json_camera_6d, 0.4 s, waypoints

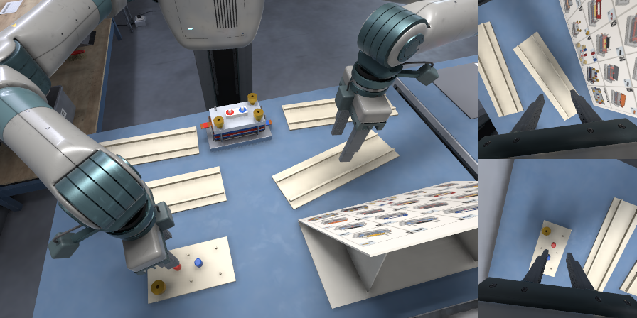R -141 180 500, 6 56 83, -40 -75 53, 46. L 239 -37 586, 5 57 82, 1 82 -57, 68. Base. Camera 603, -5 -57 -82
{"right": {"position": [-0.141, 0.180, 0.500], "rotation": [-0.915, 0.360, -0.183, -0.400, -0.745, 0.534], "gripper": 0.046}, "left": {"position": [0.239, -0.037, 0.586], "rotation": [0.998, -0.043, -0.036, 0.015, 0.823, -0.568], "gripper": 0.068}, "base": [0.000, 0.000, 0.000]}

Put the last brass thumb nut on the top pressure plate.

{"right": {"position": [-0.171, 0.243, 0.491], "rotation": [-0.712, 0.600, -0.366, -0.701, -0.565, 0.435], "gripper": 0.046}, "left": {"position": [0.240, -0.037, 0.586], "rotation": [0.998, -0.042, -0.035, 0.015, 0.823, -0.567], "gripper": 0.068}, "base": [0.000, 0.000, 0.000]}
